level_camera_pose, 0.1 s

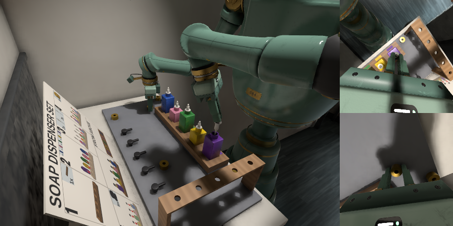R -73 467 773, 0 100 0, -15 0 99, 29. L 150 299 456, 36 92 -15, -39 0 -92, 9. Base. Camera 493, 2 54 84, 100 -4 0
R482617443500600500485500599029 L537575364536592485461500408009 B500500500

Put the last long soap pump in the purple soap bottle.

R482617443500600500485500599000 L538575364536592485461500408000
